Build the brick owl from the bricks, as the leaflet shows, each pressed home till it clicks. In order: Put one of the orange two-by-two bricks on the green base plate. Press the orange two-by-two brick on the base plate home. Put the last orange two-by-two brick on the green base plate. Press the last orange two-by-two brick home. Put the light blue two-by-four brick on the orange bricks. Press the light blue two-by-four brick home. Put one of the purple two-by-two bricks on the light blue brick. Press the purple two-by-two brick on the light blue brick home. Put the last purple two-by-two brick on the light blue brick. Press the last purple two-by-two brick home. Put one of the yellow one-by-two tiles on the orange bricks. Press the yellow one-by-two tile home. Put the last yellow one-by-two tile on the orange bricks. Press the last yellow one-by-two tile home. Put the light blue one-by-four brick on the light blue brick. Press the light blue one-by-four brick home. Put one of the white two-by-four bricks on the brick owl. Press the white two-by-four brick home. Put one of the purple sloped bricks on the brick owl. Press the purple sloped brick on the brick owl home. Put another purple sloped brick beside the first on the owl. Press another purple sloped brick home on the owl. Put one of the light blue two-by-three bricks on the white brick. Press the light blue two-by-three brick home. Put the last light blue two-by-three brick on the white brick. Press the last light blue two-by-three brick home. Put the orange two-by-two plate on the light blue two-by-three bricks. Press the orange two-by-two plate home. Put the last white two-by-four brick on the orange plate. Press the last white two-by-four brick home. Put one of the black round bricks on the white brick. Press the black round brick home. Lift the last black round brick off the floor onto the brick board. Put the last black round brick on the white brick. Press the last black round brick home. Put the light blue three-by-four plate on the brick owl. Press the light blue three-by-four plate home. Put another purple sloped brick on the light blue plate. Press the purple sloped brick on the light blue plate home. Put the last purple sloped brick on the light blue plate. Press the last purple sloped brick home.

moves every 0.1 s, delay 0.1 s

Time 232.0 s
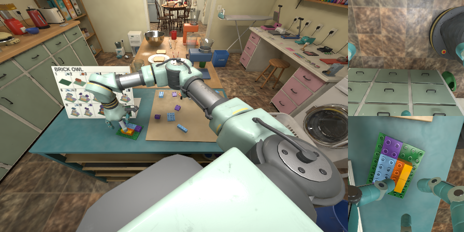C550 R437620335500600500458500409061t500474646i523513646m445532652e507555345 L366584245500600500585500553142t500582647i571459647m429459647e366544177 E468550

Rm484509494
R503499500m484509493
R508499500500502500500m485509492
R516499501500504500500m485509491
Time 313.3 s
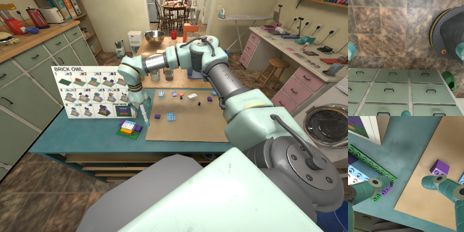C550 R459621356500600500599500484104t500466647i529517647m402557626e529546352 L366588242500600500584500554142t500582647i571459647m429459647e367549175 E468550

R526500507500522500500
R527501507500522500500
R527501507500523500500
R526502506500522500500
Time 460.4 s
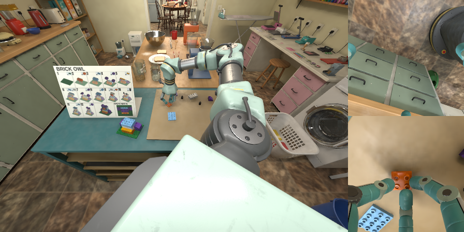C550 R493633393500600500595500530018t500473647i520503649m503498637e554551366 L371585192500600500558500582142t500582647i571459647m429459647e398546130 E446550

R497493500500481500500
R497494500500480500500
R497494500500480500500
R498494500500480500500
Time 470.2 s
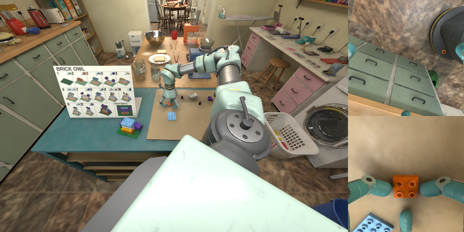C551 R496640386500600500597500526043t500470633i525515633m474515632e555552360 L370584191500600500560500580142t500582647i571459647m429459647e394544127 E446550

R500502499
hold
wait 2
Rt500505500i496498500m504498500
hold
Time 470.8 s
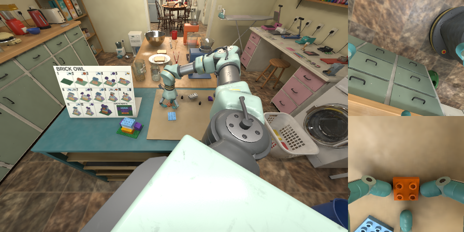C551 R496640386500600500597500526043t500470633i525515632m475515632e555552360 L370584191500600500560500580142t500582647i571459647m429459647e394544127 E446550

Rt500501500i499500500m500499500
Rt500502499i498498499m502498499
Rt500504498i495497497m505497497
Rt500505498i493496497m507497497
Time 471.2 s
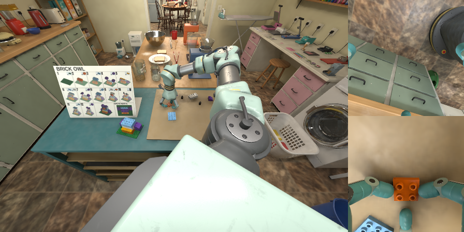C551 R496641386500600500597500526035t500474632i522513632m479512631e555552360 L370584191500600500560500580142t500582647i571459647m429459647e394544127 E446550

Ri494496497
Rt500506498i494494497m503498499
Ri495493497
hold
Rt500505498i497493498m499500501
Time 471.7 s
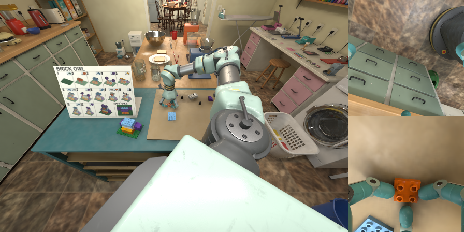C551 R496641386500600500597500526030t500475632i520515632m484509629e555552360 L370584191500600500560500580142t500582647i571459647m429459647e394544127 E446550

Rt500503499i498494499m498501502
Ri499495499m497502502
R501498499t500502499i500496499m496502501
R501497499t500501499i501496499m497502501
R501496499i500497500
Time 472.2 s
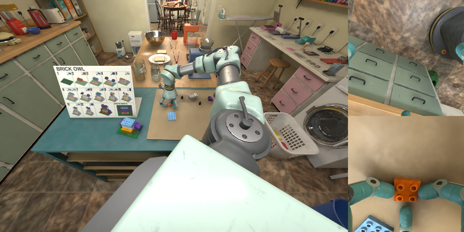C551 R496640386500600500597500526033t500475633i521514633m480511631e555552360 L370584191500600500560500580142t500582647i571459647m429459647e394544127 E446550

R500494500m499501501
R500492500t500502499i498498499
R500492499i497497498m501500500
R501493499t500503499i496497498m502499499
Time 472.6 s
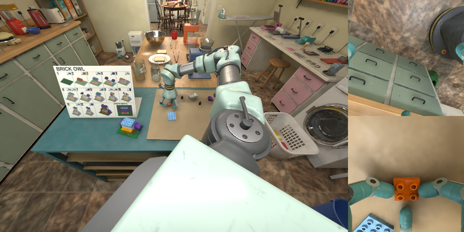C551 R496639386500600500597500526034t500475632i522513633m479512632e556552360 L370584190500600500560500580142t500582647i571459647m429459647e394544127 E446550

R501495499t500504499i496496498
Rm502499499
hold
Rt500503499i497496498m499500500
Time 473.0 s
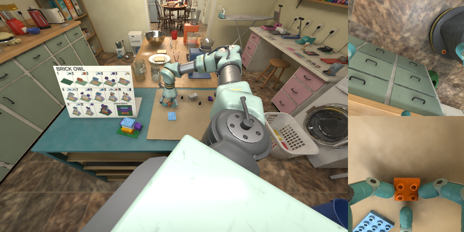C551 R496638386500600500596500526032t500475633i522514633m481511631e556552360 L370584191500600500560500580142t500582647i571459647m429459647e394544127 E446550

Rt500502499
Ri498497499m498501501
Ri499497499
Rt500501499
Ri499498499
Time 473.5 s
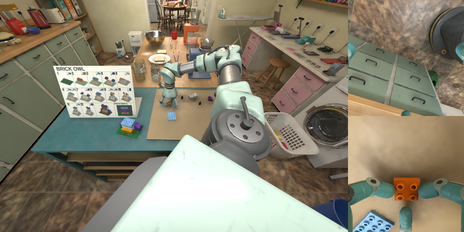C551 R496638386500600500597500526034t500475633i522514633m480512632e556552360 L370584190500600500560500580142t500582647i571459647m429459647e394544127 E446550

Rm499501500
R499498498500501500500t500502499i498498499
R496496495500503500500t500503499i497497498m501500500
R493495492500506500500i496496498m502499499
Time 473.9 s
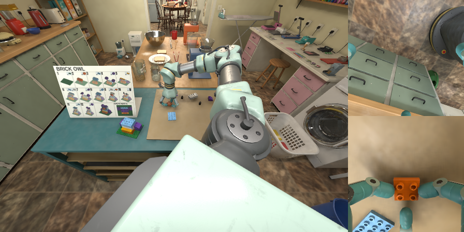C551 R496638386500600500597500525034t500475633i522514633m479512632e556551360 L370584191500600500560500580142t500582647i571459647m429459647e394544127 E446550

R491494490500507500500t500504498i496496497m503498498
R489494488500509500500m502499499
R488493486500510500500t500503498i497496498
R486494485500511500500e490496503
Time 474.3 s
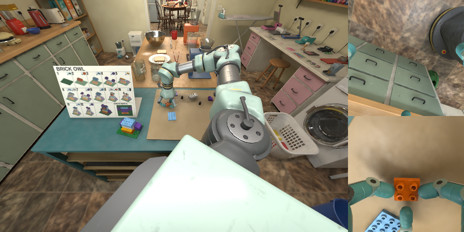C551 R492636383500600500599500517032t500475633i522514633m482511631e554551360 L370584190500600500560500580142t500582647i571459647m429459647e394544127 E446550

R486495485500511500500t500503499m499500501
R485497484500512500500i498496499
R485498484500512500500t500502499
R484499483500512500500i499497499m498501501
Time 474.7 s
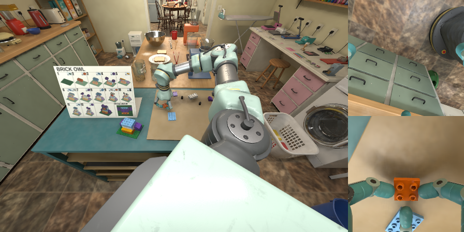C550 R484637383500600500600500507033t500475633i522514633m481511631e548552368 L371586192500600500558500582142t500582647i571459647m429459647e398546130 E446550

R484499483500512500500
R484499483500512500500i499498499
R485499484500512500500t500501499
R486499485500511500500
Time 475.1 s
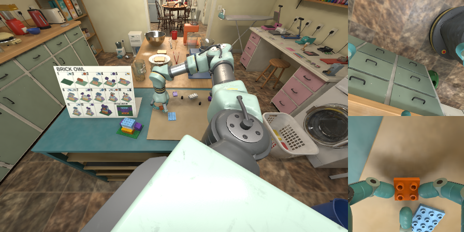C550 R479637378500600500600500494034t500475633i522514633m479512632e544553369 L371586192500600500558500582142t500582647i571459647m429459647e398546130 E446550

R487499486500510501500
R488499487500509501500t500503499i497497498m501500499
R490499489500508500500m502499499
R493499492500507500500i496496498
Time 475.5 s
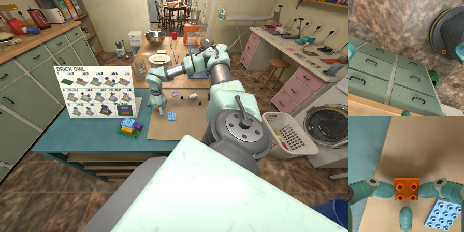C550 R475637374500600500599500483033t500475633i522514633m480512631e541553369 L372586192500600500558500582142t500582647i571459647m429459647e398546130 E446550

R496499495
Ri497496498
hold
Ri498497498m499501500
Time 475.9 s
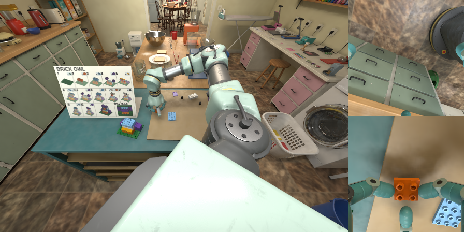C550 R474637373500600500598500479032t500475633i522514633m481511631e540553369 L372586192500600500558500582142t500582647i571459647m429459647e398546130 E446550

Rt500502499i499497499
Rm498501501
hold
Ri498497499
R500495497500501500500m500499500
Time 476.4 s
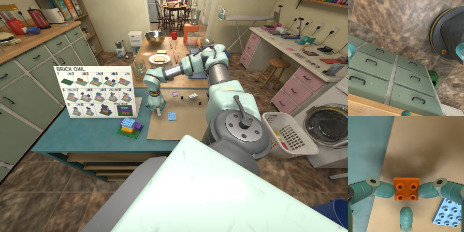C550 R474637373500600500598500479034t500475633i522513633m479512632e540553369 L372586192500600500558500582142t500582647i571459647m429459647e398546130 E446550

R497490494500503500500
R495485492500505500500m501500500
R494484491500505500500
R495484491500506500500
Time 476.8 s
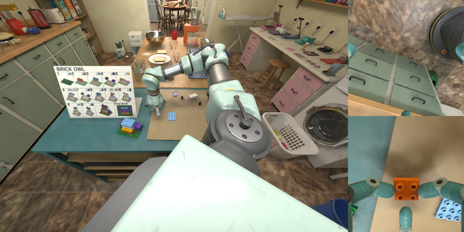C550 R472634371500600500597500475034t500475633i522513633m480512632e539552369 L372586192500600500558500582142t500582647i571459647m429459647e398546130 E446550

R495484491500505500500e493492500
R493485490500506500500
R491485489500507500500m499500500
R488485487500509500500
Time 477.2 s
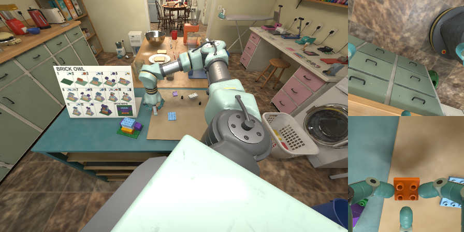C550 R470629368500600500595500469033t500475633i522513633m480512632e538550369 L372585192500600500558500582142t500582647i571459647m429459647e398546130 E446550

R486485486500509500500
R485486485500510500500
R485488485500510500500
R483490485500510500500i497497498m501500499
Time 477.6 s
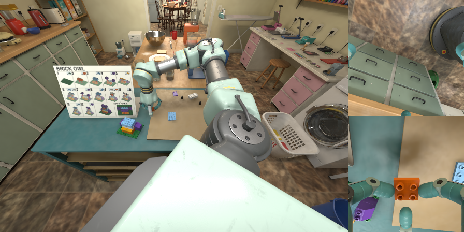C551 R468624359500600500590500457034t500475633i522513633m479512632e537547363 L370584190500600500560500580142t500582647i571459647m429459647e394544127 E446550

R483491485500510500500
R482493485500509500500
R481495484499508500500t500503499i497496498m501499500
R480496484499507500500
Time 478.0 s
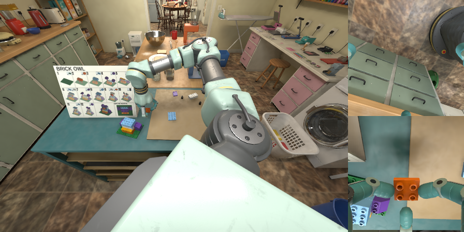C551 R463622355500600500585500448033t500475633i522514633m480512631e531546364 L370584190500600500560500580142t500582647i571459647m429459647e394544127 E446550

R479497484499507500500
R479498484499507500500
R479499484499506501500
R479499483498506501500t500502499i498497499m499501501
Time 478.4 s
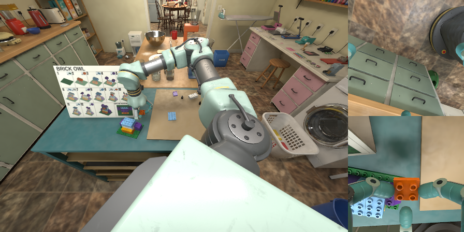C551 R456621350500600499581499442033t500475633i522513633m481511631e523547363 L370584190500600500560500580142t500582647i571459647m429459647e394544127 E446550

R479499483498506501500
R480499484498506500500i499497499
R480499484499506500500i499498499m499501500
R480499485499506500500
